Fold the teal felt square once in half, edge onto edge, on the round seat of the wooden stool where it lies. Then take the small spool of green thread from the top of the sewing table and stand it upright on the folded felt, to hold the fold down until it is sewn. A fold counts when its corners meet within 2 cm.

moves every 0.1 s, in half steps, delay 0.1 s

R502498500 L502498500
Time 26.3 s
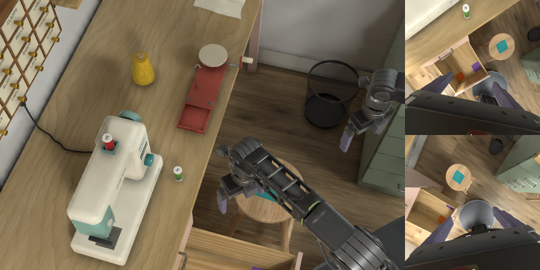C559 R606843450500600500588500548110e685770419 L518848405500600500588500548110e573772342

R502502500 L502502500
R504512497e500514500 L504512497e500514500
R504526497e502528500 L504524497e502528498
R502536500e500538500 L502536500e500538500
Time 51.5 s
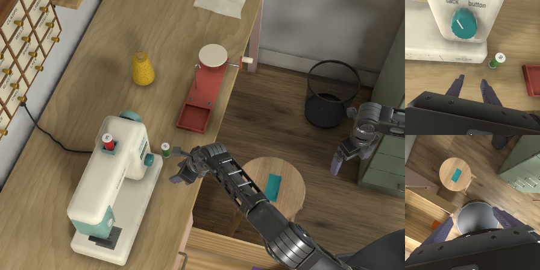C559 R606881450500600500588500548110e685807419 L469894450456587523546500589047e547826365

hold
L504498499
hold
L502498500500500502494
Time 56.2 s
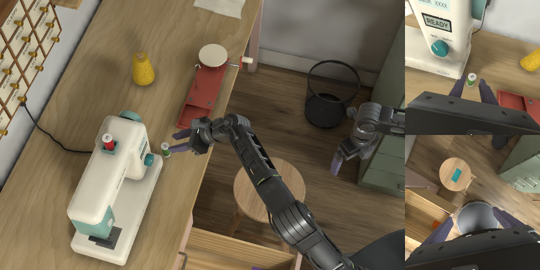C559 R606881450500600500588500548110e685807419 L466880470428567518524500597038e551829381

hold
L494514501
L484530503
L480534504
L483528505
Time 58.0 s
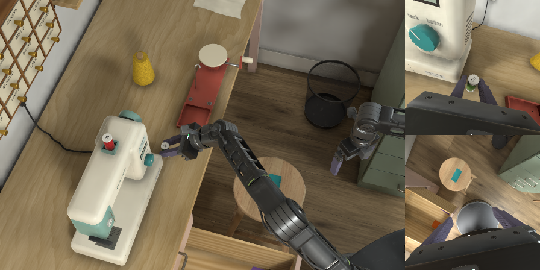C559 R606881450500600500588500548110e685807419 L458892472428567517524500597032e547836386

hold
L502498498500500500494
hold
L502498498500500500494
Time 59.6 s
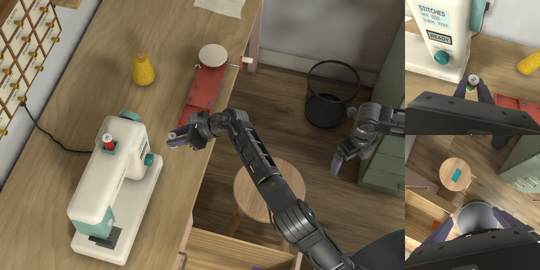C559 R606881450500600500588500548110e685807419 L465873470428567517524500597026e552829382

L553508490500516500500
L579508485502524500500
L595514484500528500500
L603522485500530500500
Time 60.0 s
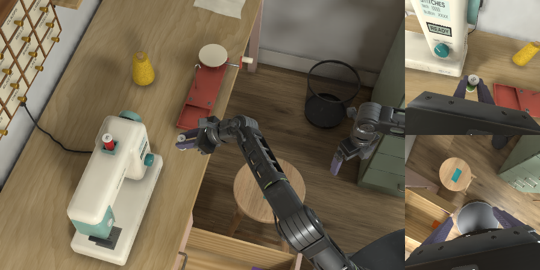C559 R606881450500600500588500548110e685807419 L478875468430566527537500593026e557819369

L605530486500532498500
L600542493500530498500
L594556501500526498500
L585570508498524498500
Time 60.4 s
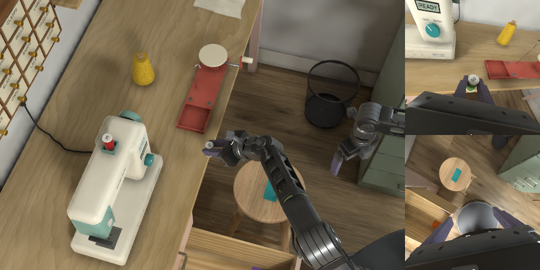C559 R606881450500600500588500548110e685807419 L500884466438566542557500582026e564813359

L578576512498520498500
L572582515500514498500e485510519
L566584516502510500500
L560588517500510500500
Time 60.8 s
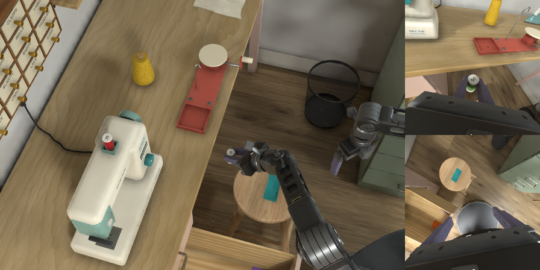C559 R606881450500600500588500548110e685807419 L516901469445567549567500574026e561815363

L559588519500510500500
L555590520500508500500
L551590523500506500500
L549592523500506500500
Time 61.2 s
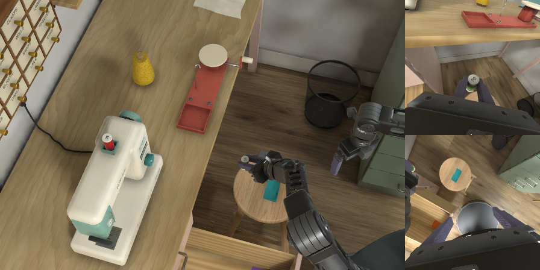C559 R606881450500600500588500548110e685807419 L528921474448567553571500570026e556822376

L549592523502508500500
L549592523502508500500
L547592524500506500500
L547592524500506500500
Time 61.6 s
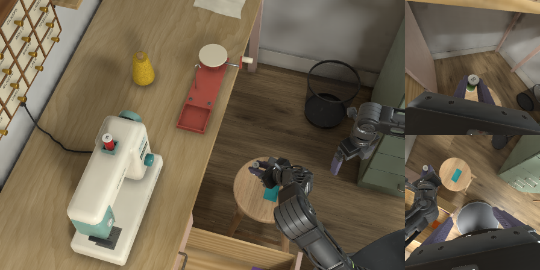C559 R606881450500600500588500548110e685807419 L538942479451567555575500566026e551835391

L547592524502508500500
L547592524502508500500
L547592522500506500500
L543584520500506500500
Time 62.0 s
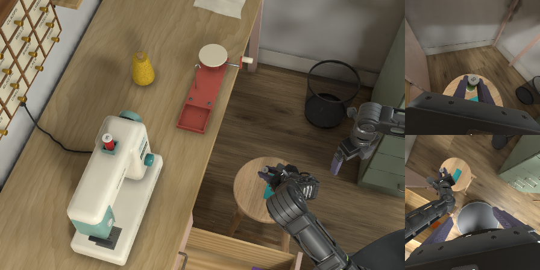C559 R606881450500600500588500548110e685807419 L549963485454567558578500563026e550853405

L538574519500506500500
L529554513
L518534507500504500500
L509514502
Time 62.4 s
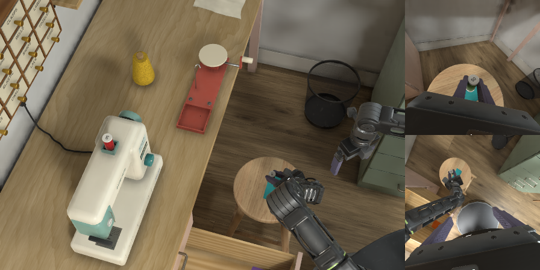C559 R606881450500600500588500548110e685807419 L556978489456567559580500560026e552865412

hold
hold
hold
L500498500
L500502500
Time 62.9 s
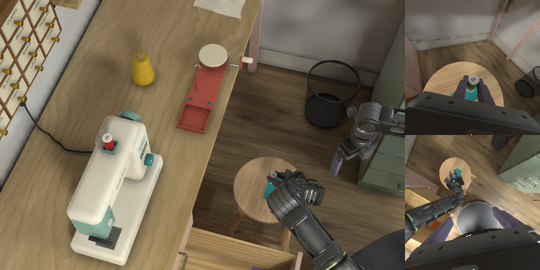C559 R606881450500600500588500548110e685807419 L557979489456567560581500559026e552865412

L500522500
L500540498
L500546498
L500542498
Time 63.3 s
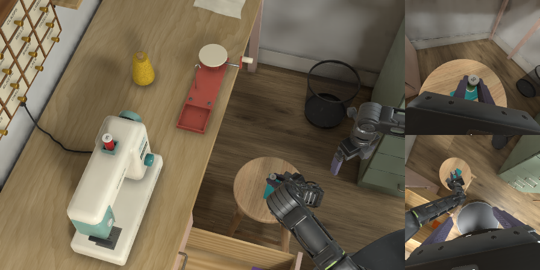C559 R606881450500600500588500548110e685807419 L556987489456567560580500559026e553872413

L502534498
L500524500
L500512500
L502504498
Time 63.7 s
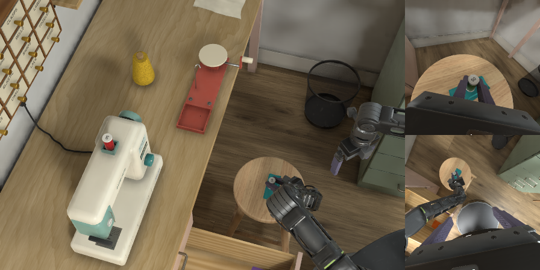C559 R606881450500600500588500548110e685807419 L556992489456567560581500559026e553877414

L501502496500500500500
hold
hold
L500500498500500500524
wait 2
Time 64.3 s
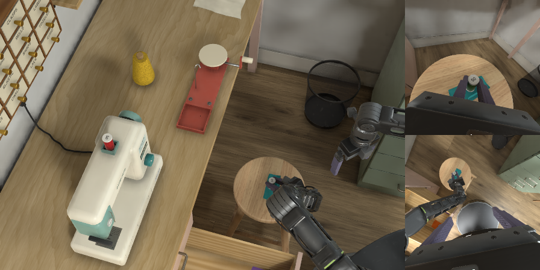C559 R606881450500600500588500548110e685807419 L556992489456566560581499559026e553877414

L502502498498500500500
hold
hold
hold
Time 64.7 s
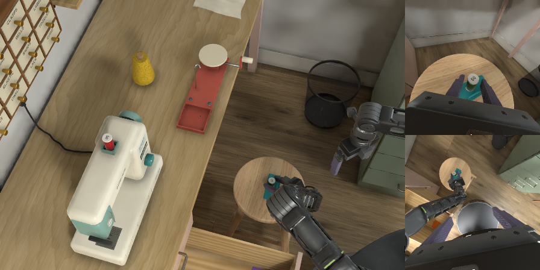C559 R606881450500600500588500548110e685807419 L556993489456567560581500559050e553877415

hold
L502494498
L506480489491500494500
L512462479481500487500
L516446479477500484500
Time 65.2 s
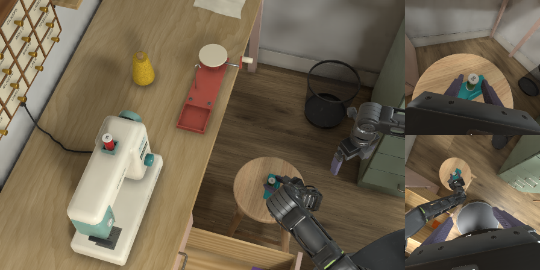C559 R606881450500600500588500548110e685807419 L558989487459573555581500559050e552870413

L518434478474498480500
L516428479472498479500
L517428481472500479500
L513440485479500484500
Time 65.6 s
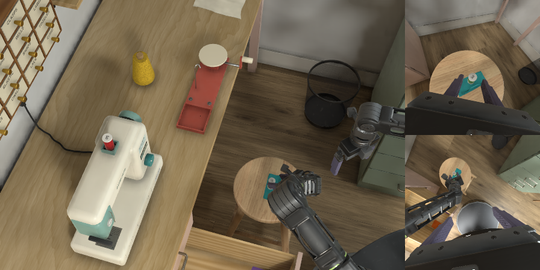C559 R606881450500600500588500548110e685807419 L561976483469586541580500560050e553852407

L510456490485500487500
L507476495490500492500
hold
hold
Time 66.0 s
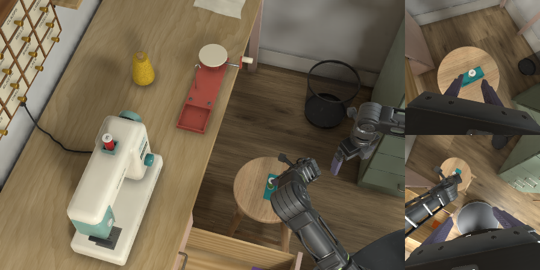C559 R606881450500600500588500548110e685807419 L562968481476591533580500560050e553847404

hold
hold
hold
hold
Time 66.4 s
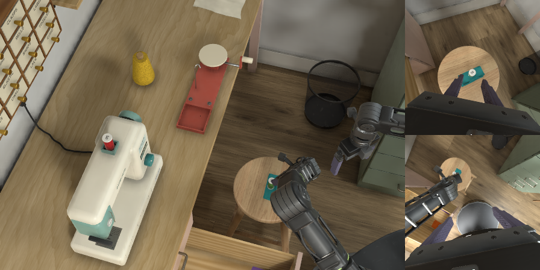C559 R606881450500600500588500548110e685807419 L562968481476591532580500560050e553847404

hold
hold
hold
hold
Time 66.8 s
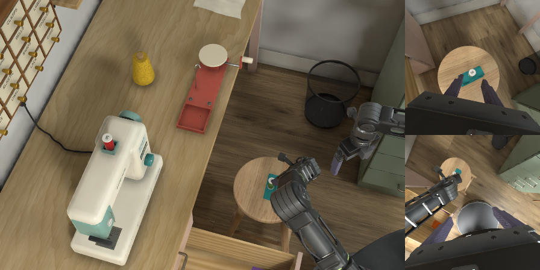C559 R606881450500600500588500548110e685807419 L562968481476591532580500560050e553847404

done
